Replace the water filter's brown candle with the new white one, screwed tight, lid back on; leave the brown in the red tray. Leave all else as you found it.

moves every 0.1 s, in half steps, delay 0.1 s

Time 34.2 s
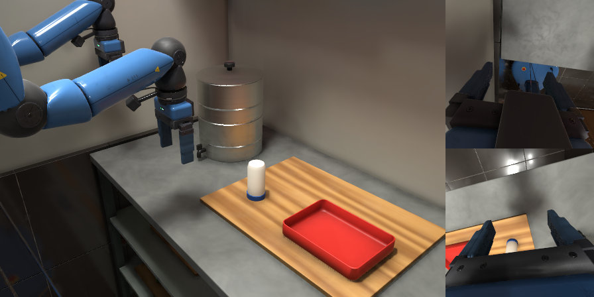C527 R470612464500600500444500583094e415560407 L416595546500600500556500417094e357559496

hold
R499500499 L501500499
R498500496 L503500497 B501500502
R500500492500502500500 L504498496500502500500 B501499504
R501500490500504500500 L506498494500504500500 B502499506
R500500486 L508500491 B502499508
R498498482500504500500 L512500490500504500500 B503499510
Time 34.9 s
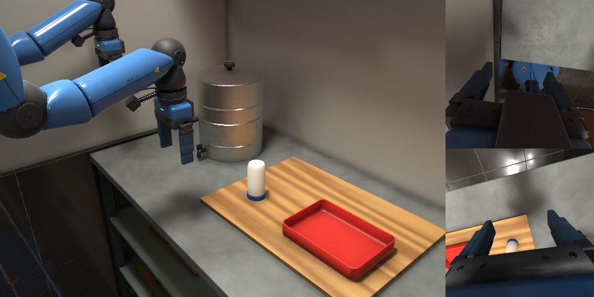C527 R470612464500600500445500583094e415560407 L416594546500600500555500417094e358559496

R498498479500504500500 L512500490500506500500 B503498511
R498500476500506500500 L512498487500506500500 B504498513
R499500475500506500500 L515500484500506500500 B505498515
R498500470500506500500 L518500484500506500500 B505498517
R499500469500508500500 L519500483500506500500 B505497518
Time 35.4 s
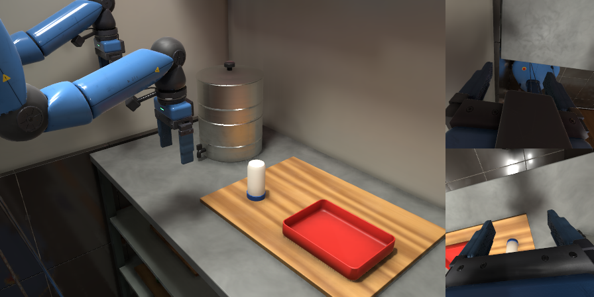C527 R470612464500600500444500583094e415561407 L416595546500600500555500417094e358559496

R498500468500508500500 L519498480500508500500 B506497519
R496500463500508500500 L521498478500508500500 B506497520
R498500462500508500500 L522500480500508500500 B506497521
R498500462500508500500 L521500478499508499500 B507497522
R498500462499508499500 L522500477499510499500 B507497522
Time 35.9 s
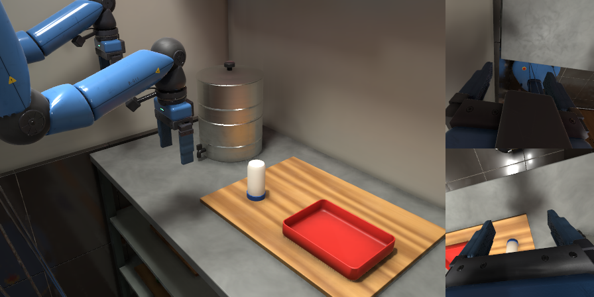C527 R470612464500600501445499583094e416563406 L416595546499600500556501417094e358559496

R496500460497510500500 L525500477500510500500 B507496523
R498500459499510501500 L525500477500508500500 B507496523
R499500458500510500500 L523500475500508500500 B507497524
R496500458500510500500 L525500474500510500500 B507497524
R495498459500510500500 L523498475500510500500 B507496523
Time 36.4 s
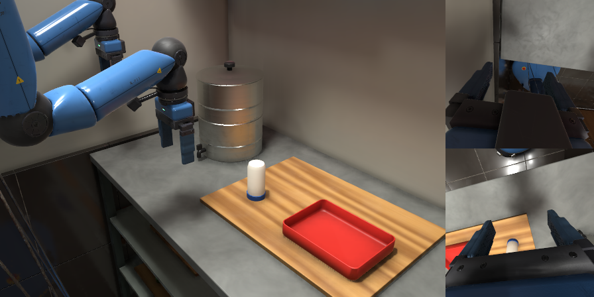C527 R471612464500600500445500583094e416563406 L416595546500600500556500417094e358558496

R495500459500508500500 L524498478500510500500 B507496523
R498500459500508500500 L524500478500510500500 B507497523
R498500462500508500500 L522500477499508499500 B507497522
R496500463499508499500 L521500478499508499500 B506497521
R498500465499508499500 L521498481500508500500 B506497520
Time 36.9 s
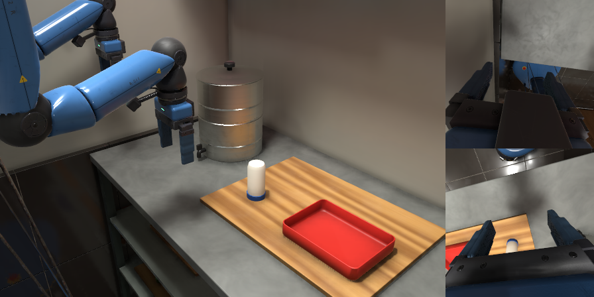C527 R470612464500600501444499583094e416563406 L416595546500600500556500417094e358558496

R496500466500508500500 L519498480500508500500 B506497520
R499498469500508500500 L518500481500508500500 B505497518
R499500472500506500500 L517500483500506500500 B505498517
R498500473500506500500 L515498484500506500500 B505498515
R498500476499506501500 L512500487 B504498514
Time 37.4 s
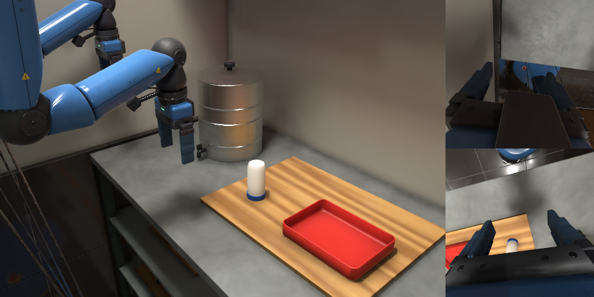C527 R471612464500600501444500583094e416563406 L416595546500600500556500417094e358558496

R500500480500506500500 L511500488500504500500 B503498512
R498498482 L511500488500504500500 B503499510
R498498484499502499500 L508498491500504500500 B503499508
R500500489499502499500 L507500493 B502499506
R498500493500502500500 L504500496 B501499505
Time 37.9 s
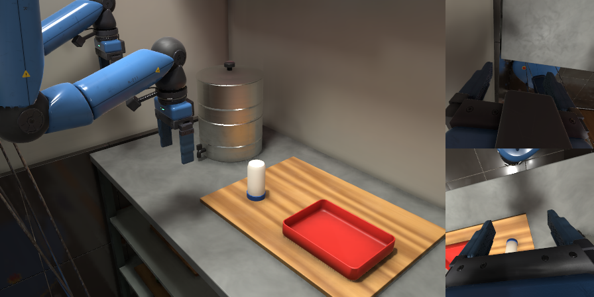C527 R470612464500600500444500583094e415562407 L416594546499600500556500417094e358558496

R498500496 L503500497500502500500
hold
hold
hold
hold
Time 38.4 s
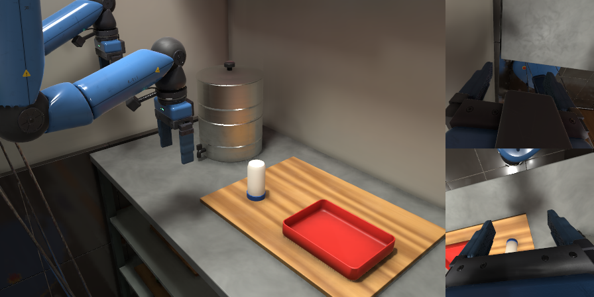C527 R470612464500600500444500583094e415562407 L416595546499600500556500417094e358558496

L517496500503502494500
L538490500505502489496
L557486501510502484500
L571482498511504480493
L582478498514506477500
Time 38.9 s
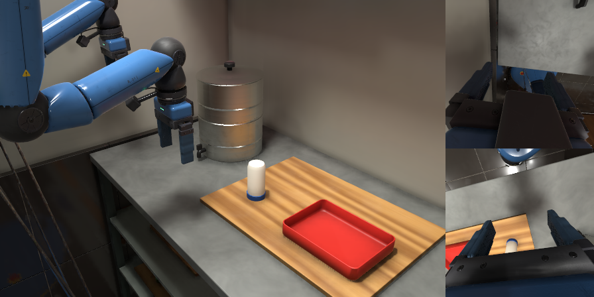C527 R470612464500600500444500583094e415562407 L423593546507600504554500416094e360557495

L589476499515506473497
L592476502515504473500
L592476502515504473497
L592474499515506473500
L590474498515506473496
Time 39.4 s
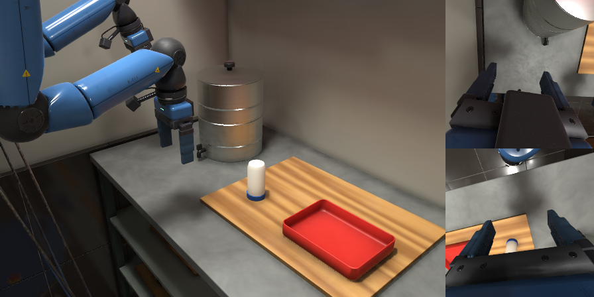C527 R470612464500600500444500583094e415562407 L447587546530594516550499413081e366555495

L590472498515506473500
L589472499515506473497
L589472499515506473500
L588474498515506473500
L583474499515504473500
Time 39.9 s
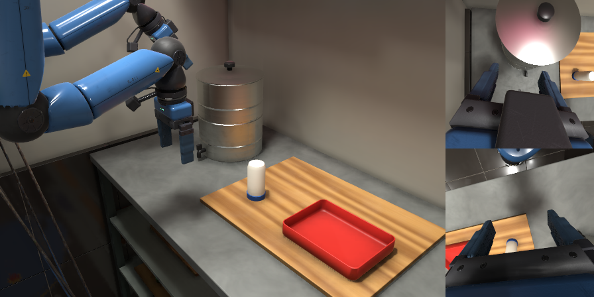C527 R470612464500600500444500583094e415562407 L473580546553581526545499411074e372552495

L575476500512504476496
L561480500511504480500
L542486499508504486500
L523492499504502493500
hold
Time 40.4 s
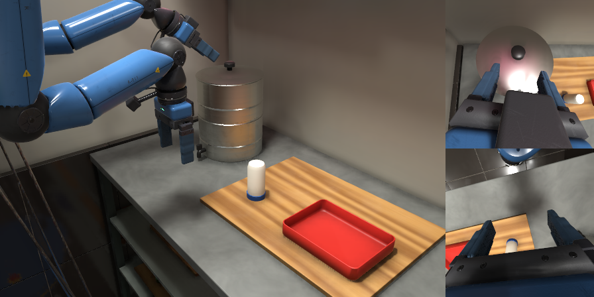C527 R470612464500600500444500583094e415562407 L491574545569565531541500409070e379549495

hold
hold
hold
L506504506
L513510510500500500495
L523516514
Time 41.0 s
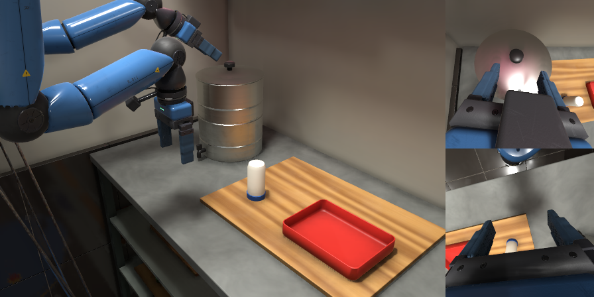C527 R470612464500600500444500583094e415562407 L492574546570565531541500409070e379548495

L527520518500500500491
L530524520
L533524520500500500497
L532522519
L530520518
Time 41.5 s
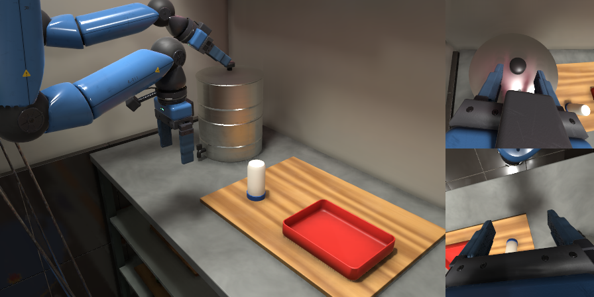C527 R470612464500600500444500583094e415562407 L501581551570565531541500409058e389541500

L523518514
L516512510
L509506505
L501500501501500499497
L499500499
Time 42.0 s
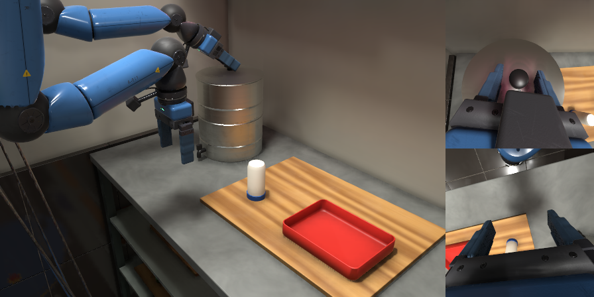C527 R470612464500600500444500583094e415562407 L506584554570564531541500409058e393536502

hold
hold
hold
hold
hold
L500498500500500500460
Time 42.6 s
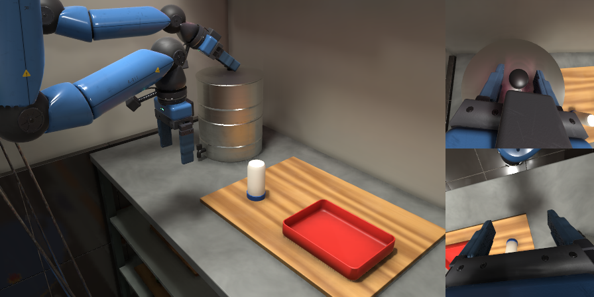C527 R470612464500600500444500583094e415562407 L506584554570564532541501409055e393536502

L500498500500500500460
L500500500500500500460
hold
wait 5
L499494499
L499488499
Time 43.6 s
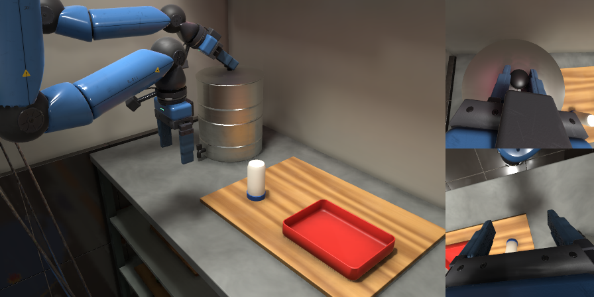C527 R470612464500600500444500583094e415562407 L506584554570564532541501409033e393536502

L500480500
L500474500
L500470500
L500468500
L500470500
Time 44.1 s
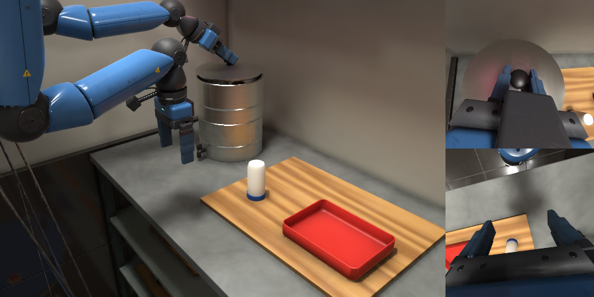C527 R470612464500600500444500583094e415562407 L506580554570564532541500409033e393536502

L500474500
L500480500
L500484500
L499490499
hold
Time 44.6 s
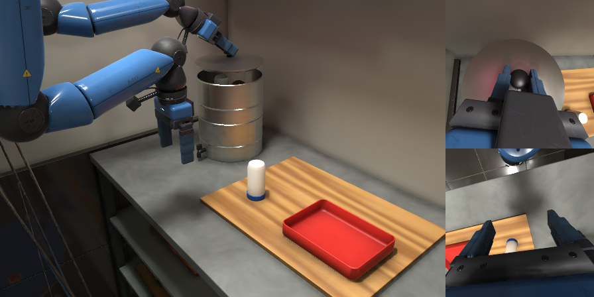C527 R470612464500600500444500583094e415562407 L506574554570564532541501409033e392536502

hold
hold
R507494507501506499500 L487498496
R513488515503514500500 L473498494
R519482524506522500500 L459500491
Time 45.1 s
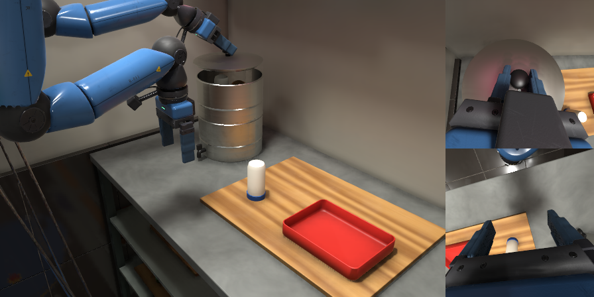C527 R472612465501600501447500585094e415562408 L504573553570564532541501409033e391538501

R525478532506528500500 L447500489
R529474536506532500500 L439500486
R533472537507536498500 L436502486
R535472539507536498500 L433502486
R534470540507534498500 L433502486
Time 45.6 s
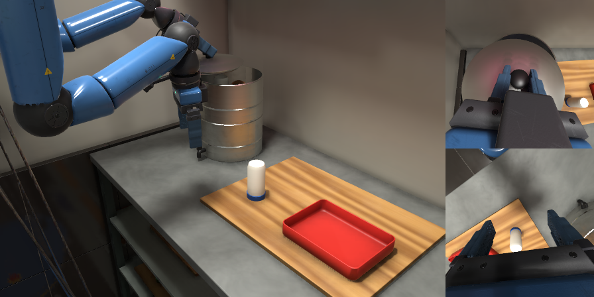C527 R479605475502600506474494596094e422563415 L489574550570564532541501409033e379548497

R532470539507534498500 L435502485
R532472539507536498500 L436502483
R532472539507536498500 L435502485
R533472537507534498500 L435502485
R535472539508534497500 L435502485
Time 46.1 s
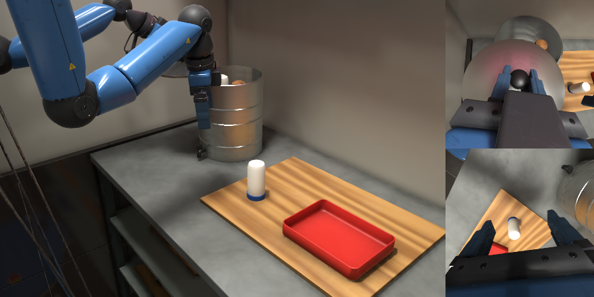C527 R489597486506599511507488599094e431563424 L470574546570564532541501409033e363557491

R535472539508536497500 L435502485
R532472539507536498500 L433502486
R529474539507534498500 L433502486
R526476539506534500500 L439502486
R524476542504536501500 L447502489
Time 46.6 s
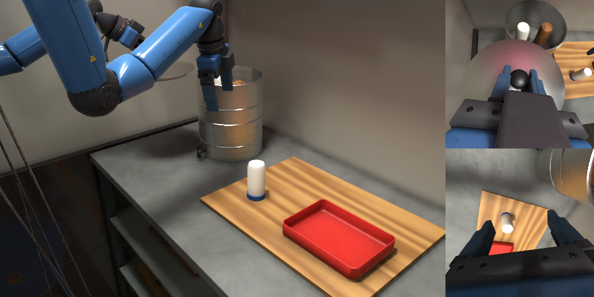C527 R498590497512598515540481590094e439561432 L452575542570564532541500409033e348562483

R519478543502536504500 L456502491
R517480543502534507496 L467500494
R515482545500534508500 L484500496
R512482548500534508494 L496498499
R511482546499534507500
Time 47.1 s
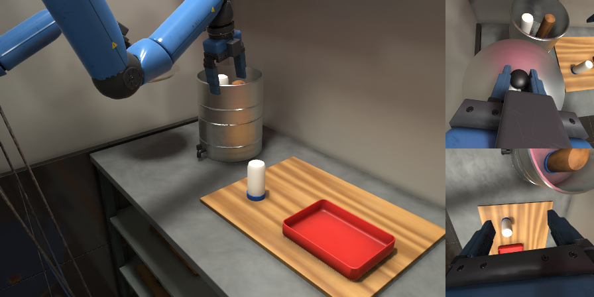C527 R503585509511599512569484571094e448557444 L444576540570564532541500409033e340563479

R510482545499536507500
R510482545500536508500
R508482546502534507497
R507486548500534506500
R505490549499534507500
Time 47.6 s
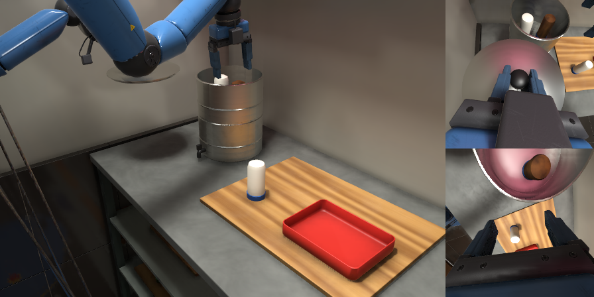C527 R506580522507599508589490544085e455550457 L444576540570564532541501409033e340563479

R503494549499536507500
R498498551499536504500
R496502551499536504500
R494504552499534504497
R494504552497534503500
